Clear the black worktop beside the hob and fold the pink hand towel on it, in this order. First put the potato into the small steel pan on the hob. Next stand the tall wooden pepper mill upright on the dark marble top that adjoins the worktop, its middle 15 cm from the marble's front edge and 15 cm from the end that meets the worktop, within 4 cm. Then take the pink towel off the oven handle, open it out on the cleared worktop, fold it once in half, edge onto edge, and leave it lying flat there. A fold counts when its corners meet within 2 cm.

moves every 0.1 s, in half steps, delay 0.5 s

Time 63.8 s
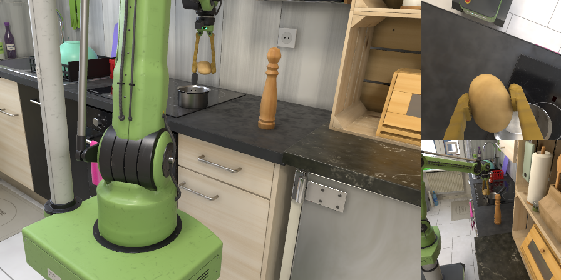C521 R494562584501600499401501511054e466459447

R481556566502516500500
R487572543502510500500
R494582519504506500500
R497586506
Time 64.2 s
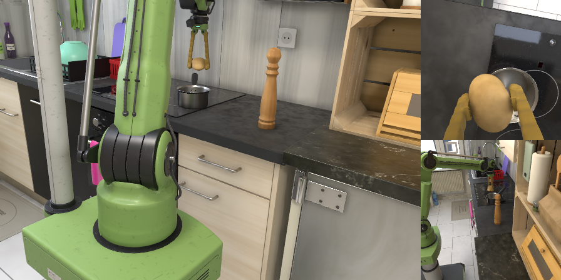C521 R488564605501600499404501528054e468466466

R498580498
R500570496
R500558498
R498546498
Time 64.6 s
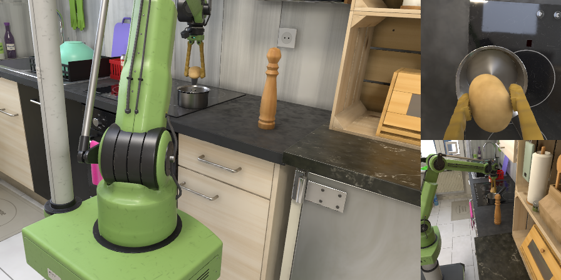C521 R485579616500600500407500536054e468471478

R498536498
R498528498
R498514498
hold
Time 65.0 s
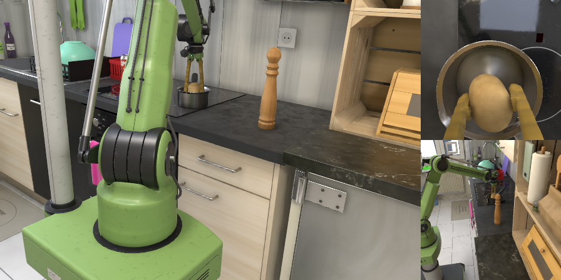C521 R486595616500600500407500536054e469474483

R498496498
hold
R500498500500500500517
hold
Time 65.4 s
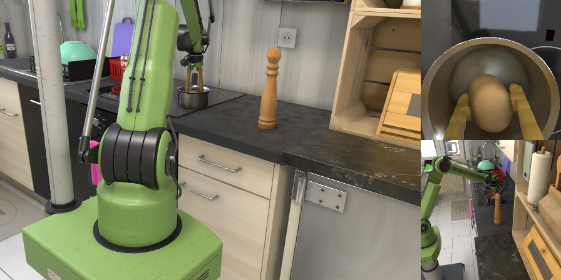C521 R485601616500600500407500536054e469476486

hold
R498496498
hold
hold
hold
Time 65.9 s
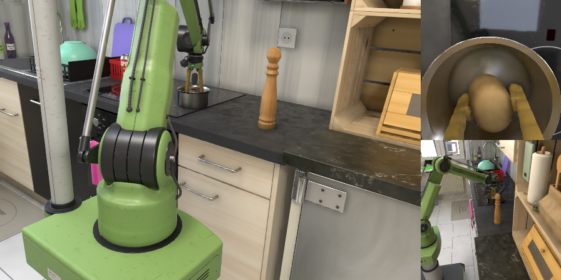C521 R486601616500600500407500536054e469476486

hold
hold
hold
hold
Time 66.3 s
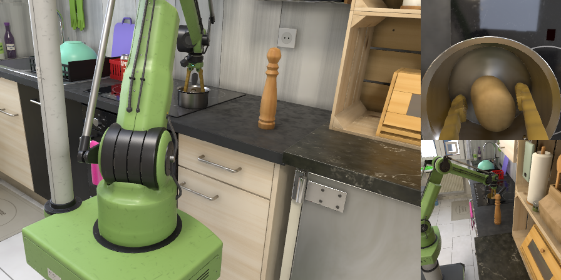C521 R486601616500600500407500536072e469476486

R498476498
R498452498
R498424498
R498410500
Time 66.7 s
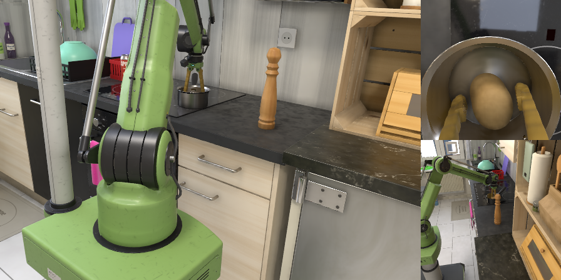C521 R485601616500600500407500536072e469476486

R498398498
R501392494
R506394483505508494500
R514404467507518491500
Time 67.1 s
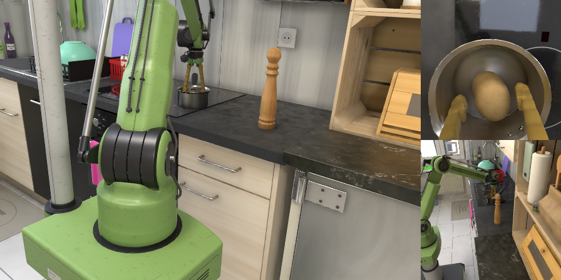C521 R485593616500600500407500536072e469474483

R522426446514530485500
R531450435516536480500
R534470425518540478500
R532482425518542478500
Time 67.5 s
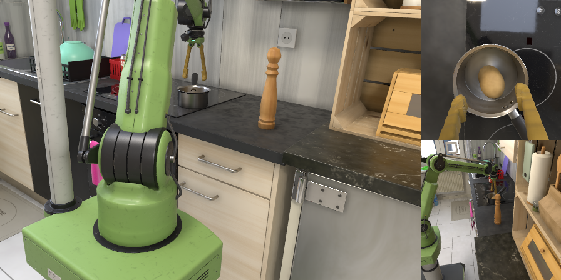C521 R486571615501600501408501538072e468469475

R534488423518542478500
R534488423517540476500
R536490423517540476500
R539490422517540476500
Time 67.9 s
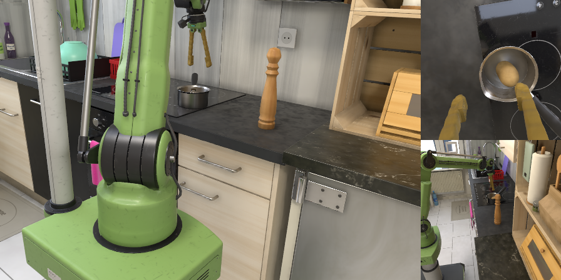C521 R492560602515598510420506560072e465462455

R545490416519540474500
R551490415519538474500
R560492414517534474500
R567494415513528471500
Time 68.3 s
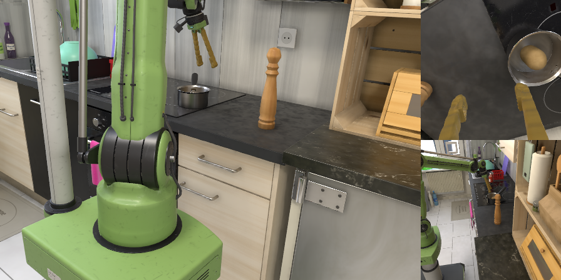C521 R501558587533593516442507581072e463458438

R577500420511518471500
R580502428509510473500
R579502436505506476500
R568502447502502480500
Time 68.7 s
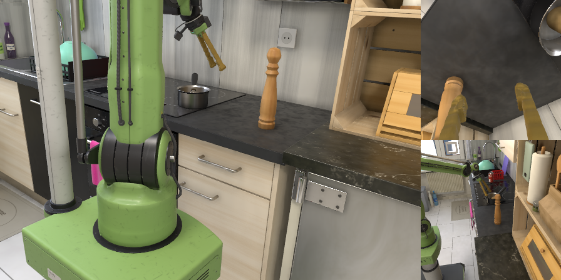C521 R512556570553583517467502594072e462456422

R552502461502500484500
R533502471501500488500
R515500488
hold
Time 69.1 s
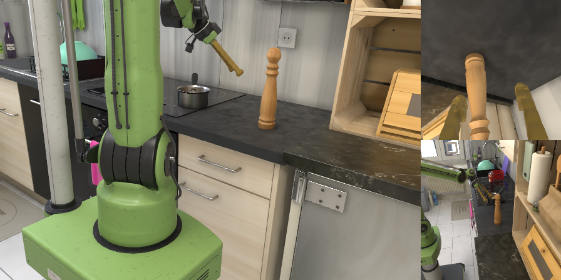C521 R529557555569571518476499597072e460457413

hold
hold
R514510501500500500524
R530524505
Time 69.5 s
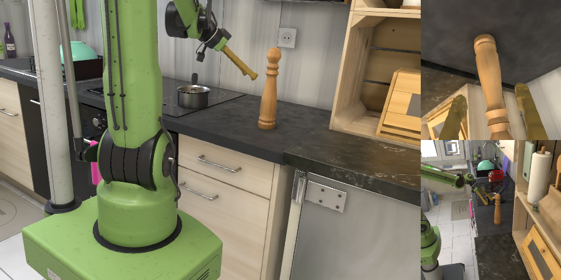C521 R537558550574565519476500597072e459457410

R545538509
R551542510
R555546510
R553544510
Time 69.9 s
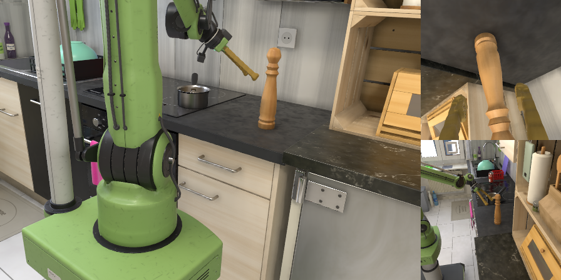C521 R538559550574564518476500597072e460457411

R545538509
R537532508
R530524505
R522518502
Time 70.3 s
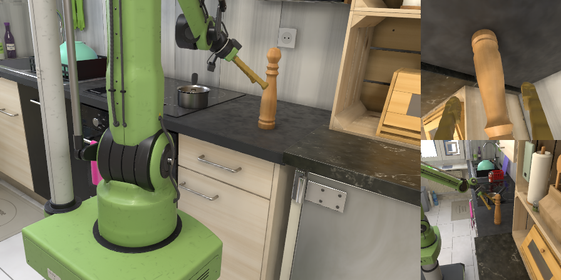C521 R549568553574565518476500597095e462456422

R512508501
hold
hold
hold
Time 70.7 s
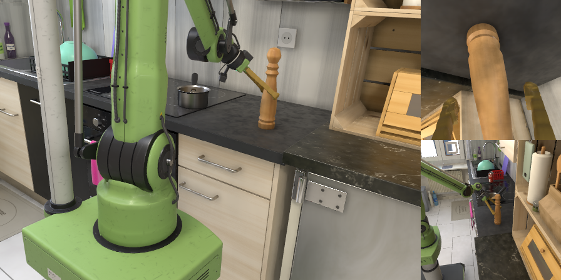C521 R558576555574564518476500597096e466457432

R498498498500500500460
R498498498500500500460
R498498498500500500460
hold
R498496498500500498460
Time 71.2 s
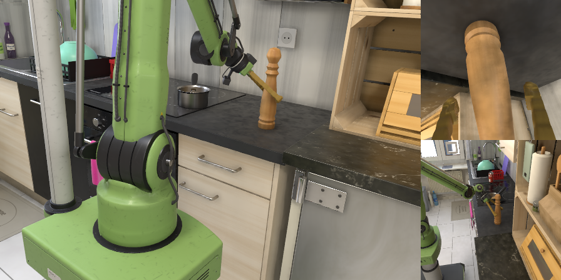C521 R560577555574565518476500597096e467457434

R498496498500500498460
R498496500500500500460
R498498500500500500460
R498498498500500500460
R498498498502500500490
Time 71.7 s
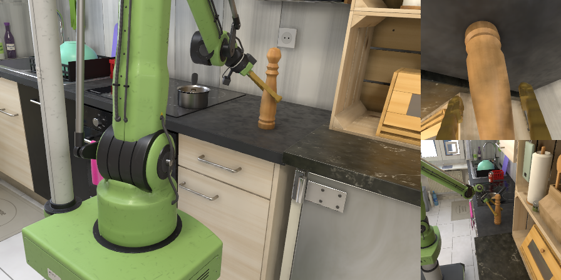C521 R560577555574564518476500597073e467457434

R498498498502500500490
R498498498500500500490
hold
hold
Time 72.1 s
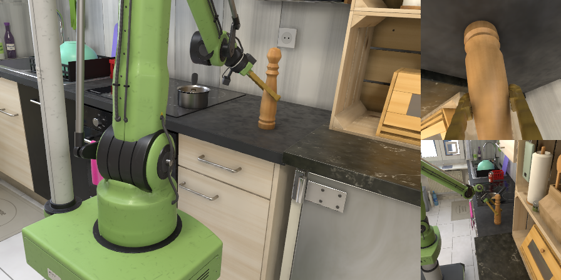C521 R560577555575564518476501597051e467457434

hold
hold
hold
R498476498
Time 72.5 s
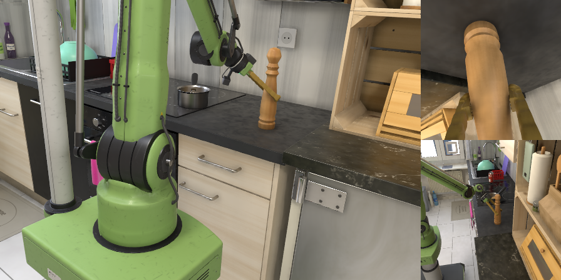C521 R560577555574564518476500597050e467457434

R500452498
R503424492
R510412483
R527422457
R545446432
R559472418
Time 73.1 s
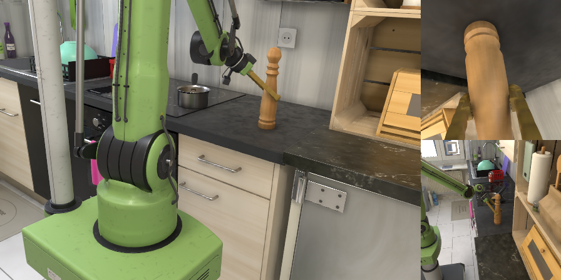C521 R560574555574564518476500597050e466457430

R562486412
R564496410500502498500
R564498410
R564498410
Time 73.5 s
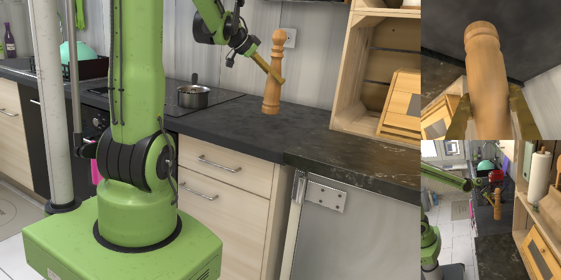C521 R564559550574565518476500597050e460456417

R562496410
R562496410
R564496410
R564498410
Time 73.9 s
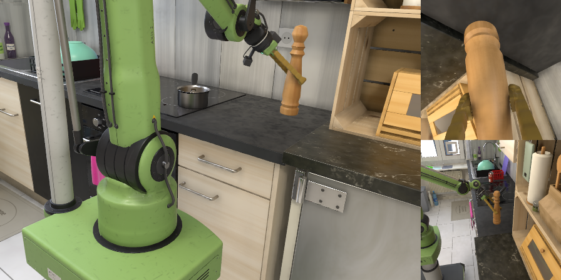C521 R578557532574565519476500597050e455457410

R564498410
R562504414
R557512422
R538530442
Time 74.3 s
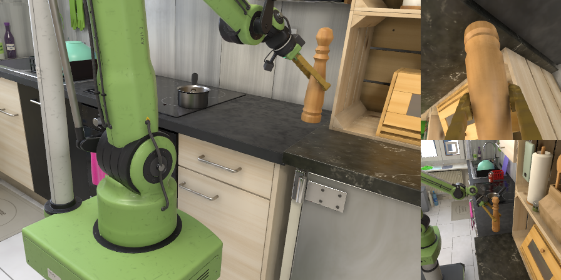C521 R592557514574564519476499597050e449457408

R522546464
R510548485
R501540494
R496528496500500502500
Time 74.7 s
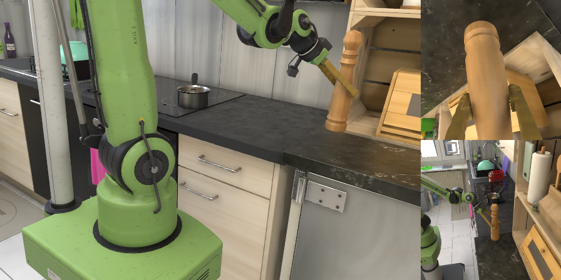C521 R606558497574564519476500597050e449457412

R498516498
R498506498
R498500498
hold
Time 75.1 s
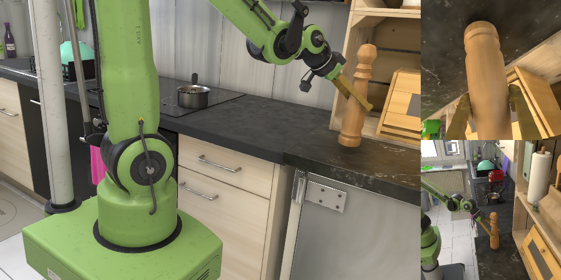C521 R611567491575564518476500597050e455457416

hold
R500502498500500500536
hold
hold
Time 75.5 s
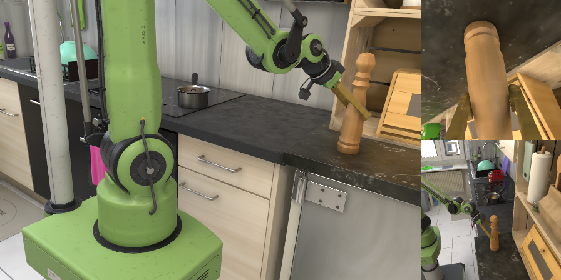C521 R611570491575564518476501597050e456456417

hold
hold
hold
hold
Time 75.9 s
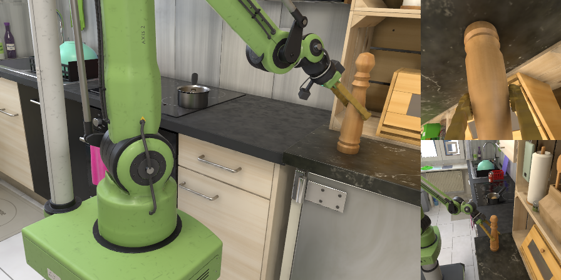C521 R611571491575564518476501597055e457456417

hold
hold
hold
R481482494
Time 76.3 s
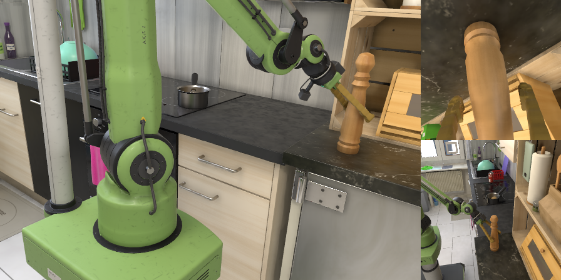C521 R611571491575564518476500597086e457456417

R461464490
R437446483
R427436482
R417430487500500502500
R414432499500500504500
R418442529499502510500
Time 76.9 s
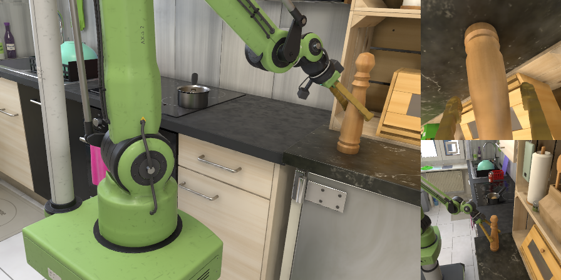C521 R607568490574564518476500597086e451457414

R423456558498504518500
R435472582498504522500
R442482594495504526500
R441484598497504526500
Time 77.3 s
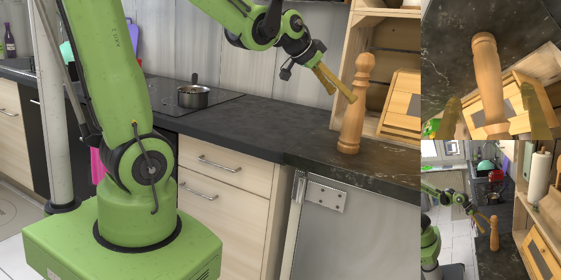C521 R591554488573566517476500597086e431462399

R441486600497504526500
R435490596497506526500
R433492595497506524500
R428494593500506520500
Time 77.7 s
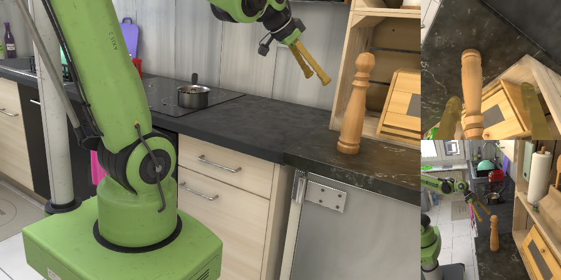C521 R576548502564576513480500598086e435462393

R422494588500506520500
R418496586500506518500
R417500584500508516500
R411502577500508514500
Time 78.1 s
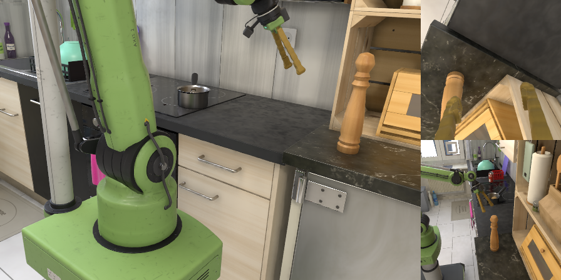C521 R563546522551586508484500599086e448459400

R409502577501508512500
R408504573501510510500
R406504572503510510500
R406506572503508510500
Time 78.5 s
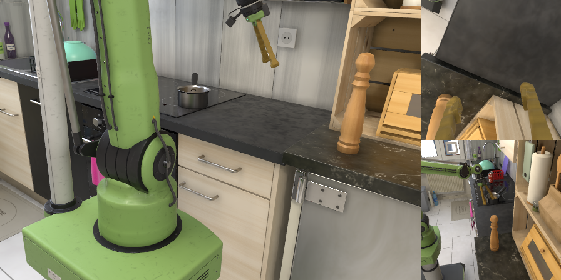C521 R546545540541591504490500599086e456457408

R406506570501508510500
R406506570501510510500
R406504570501510510500
R404504570501510510500
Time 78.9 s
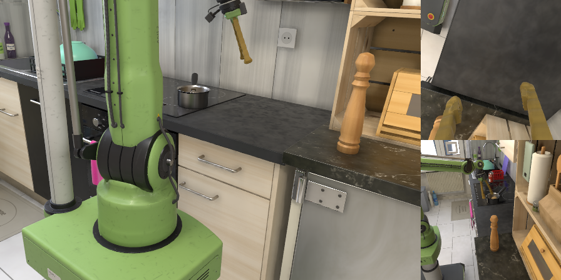C521 R527546554535594502497500600086e461456417

R404506570503510508500
R404508568503510508500
R402510566503510506500
R401512562501510506500
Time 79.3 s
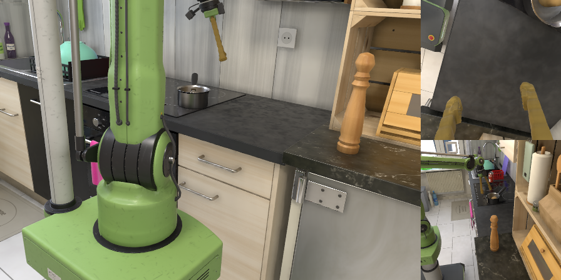C521 R508547568530595499504500600086e463457428

R397514557504510504500
R396516553504510502500
R394518549504508500500
R395518545504510500500
